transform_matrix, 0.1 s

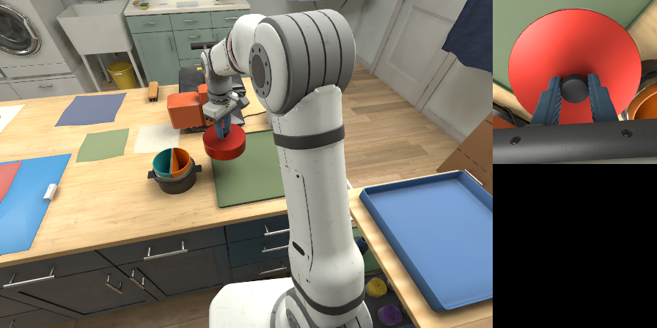R 585 160 170, 0 0 -100, -76 65 0, 27. Camera 3 143 645, 67 -7 -74, -10 -100 0
matrix: -0.645 -0.764 0.000 0.585 -0.764 0.645 -0.005 0.160 0.004 -0.003 -1.000 0.170; gripper: 0.027

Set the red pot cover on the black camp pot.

matrix: -0.645 -0.764 -0.001 0.571 -0.764 0.645 0.000 0.213 0.000 0.001 -1.000 0.185; gripper: 0.000
